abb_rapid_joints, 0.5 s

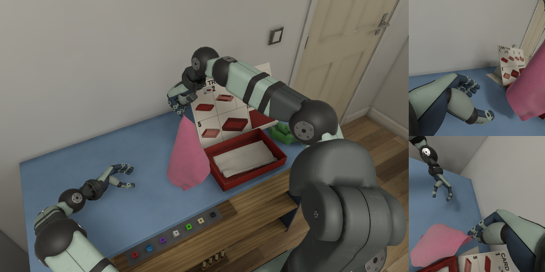R joints 146 -3 23 59 6 -59 -24, 596 -42 380, -9 -9 -99, 81 58 -13, 0, tips 8 43 102, 17 39 105, 4 59 105, -11 46 102. L joints 111 23 -2 65 -65 -14 21, 613 154 159, -17 -85 -50, -98 22 -4, 52, tips 12 -7 104, 17 -72 105, 3 -72 105, -11 -72 102. Torso joints 767. Base. Camera 8 190 911, 63 -33 -71, -46 -89 0
T_ROB_R: MoveAbsJ [145.9,-2.6,23.3,58.6,6.0,-59.3,-23.9], vmax, fine, tool0;
T_ROB_R: g_MoveTo 0.0;
T_ROB_R: Set_thumb [7.6,43.4,102.4];
T_ROB_R: Set_index [17.4,39.3,104.5];
T_ROB_R: Set_middle [3.7,59.3,104.9];
T_ROB_R: Set_ring [-10.6,45.7,102.3];
T_ROB_L: MoveAbsJ [110.8,23.2,-2.3,65.3,-65.1,-14.1,20.5], vmax, fine, tool0;
T_ROB_L: g_MoveTo 52.1;
T_ROB_L: Set_thumb [12.4,-7.0,104.4];
T_ROB_L: Set_index [17.5,-71.5,105.2];
T_ROB_L: Set_middle [3.2,-71.8,105.3];
T_ROB_L: Set_ring [-10.7,-71.9,102.4];
Set_torso [767.4];
Set_base [0.0,0.0,0.0];

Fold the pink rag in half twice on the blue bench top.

T_ROB_R: MoveAbsJ [142.7,-1.7,23.0,54.0,-3.8,-63.8,-35.8], vmax, fine, tool0;
T_ROB_R: Set_thumb [13.2,47.4,101.4];
T_ROB_R: Set_index [17.5,35.7,103.5];
T_ROB_R: Set_middle [3.7,59.2,104.9];
T_ROB_L: g_MoveTo 52.9;
T_ROB_L: Set_thumb [12.4,-7.3,104.4];
T_ROB_L: Set_index [17.9,-70.9,105.2];
T_ROB_L: Set_middle [3.3,-71.8,105.3];
T_ROB_L: Set_ring [-10.9,-71.3,102.4];
Set_base [-0.2,0.0,0.0];
